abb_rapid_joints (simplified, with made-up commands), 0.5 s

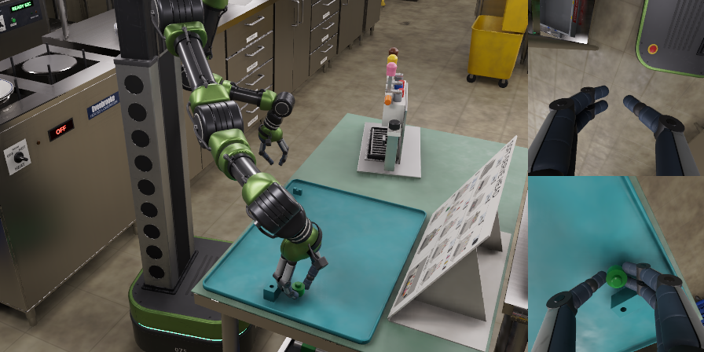R joints 55 56 38 38 -100 82, 517 -725 928, -2 -2 -100, -67 -74 3, 20, tips 0 -20 145, 12 17 147, -12 17 146. L joints 2 -27 109 0 -110 0, 249 226 677, 19 1 -98, -98 -4 -19, 20, tips 0 19 145, 12 -18 147, -12 -18 147. Torso joints 608. Base. Camera 680 -1668 1772, -21 83 -51, 97 24 0
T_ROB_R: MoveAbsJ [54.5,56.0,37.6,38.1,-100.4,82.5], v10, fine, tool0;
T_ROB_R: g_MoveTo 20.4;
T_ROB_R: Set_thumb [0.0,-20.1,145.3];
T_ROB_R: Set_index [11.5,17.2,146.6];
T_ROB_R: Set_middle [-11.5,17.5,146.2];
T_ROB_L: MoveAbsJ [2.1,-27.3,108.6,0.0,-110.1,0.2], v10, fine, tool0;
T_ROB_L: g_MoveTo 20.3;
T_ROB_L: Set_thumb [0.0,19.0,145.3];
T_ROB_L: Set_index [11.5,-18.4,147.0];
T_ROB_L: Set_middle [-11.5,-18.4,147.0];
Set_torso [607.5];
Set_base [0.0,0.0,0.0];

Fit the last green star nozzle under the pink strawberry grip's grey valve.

T_ROB_R: MoveAbsJ [54.5,55.9,42.6,38.8,-104.3,85.6], v60, fine, tool0;
T_ROB_R: g_MoveTo 4.8;
T_ROB_R: Set_thumb [0.0,-10.0,141.9];
T_ROB_R: Set_index [11.5,8.4,144.2];
T_ROB_R: Set_middle [-11.5,10.6,144.3];
T_ROB_L: g_MoveTo 20.8;
T_ROB_L: Set_thumb [0.0,19.2,145.3];
T_ROB_L: Set_index [11.5,-18.3,147.0];
T_ROB_L: Set_middle [-11.5,-18.3,147.0];
Set_base [0.1,0.1,0.0];
